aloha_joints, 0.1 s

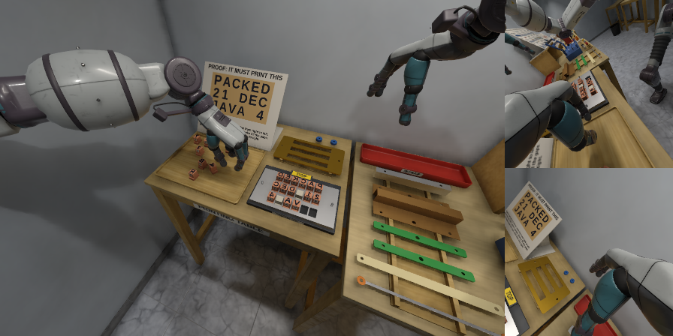R joints 88 64 -28 119 -115 94 -142, 685 -369 253, 0 0 -100, 100 0 0, 119, tips 21 -14 152, 30 130 154, 6 130 154. L joints 123 42 -94 101 121 -65 -62, 659 40 83, 0 -1 -100, 39 92 -1, 12, tips 21 -35 153, 23 -80 155, 9 -54 93. Torso joints 340. Base. Head -3 46. Camera 244 -4 491, 70 -3 -72, -5 -100 0
[2.150, 0.727, -1.649, 1.768, 2.118, -1.128, -1.087, 0.10, 0.021, -0.035, 0.153, 0.023, -0.080, 0.155, 0.009, -0.054, 0.093, 1.528, 1.126, -0.487, 2.076, -2.014, 1.648, -2.480, 1.00, 0.021, -0.014, 0.152, 0.030, 0.130, 0.154, 0.006, 0.130, 0.154, 0.340, 0.000, 0.000, 0.000, -0.050, 0.800]

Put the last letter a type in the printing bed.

[2.133, 0.698, -1.623, 1.683, 2.160, -1.278, -1.276, 0.10, 0.021, -0.035, 0.153, 0.023, -0.081, 0.155, 0.009, -0.054, 0.093, 1.528, 1.126, -0.487, 2.075, -2.013, 1.648, -2.480, 1.00, 0.021, -0.013, 0.152, 0.030, 0.130, 0.154, 0.006, 0.130, 0.155, 0.340, 0.000, 0.000, 0.000, -0.050, 0.800]
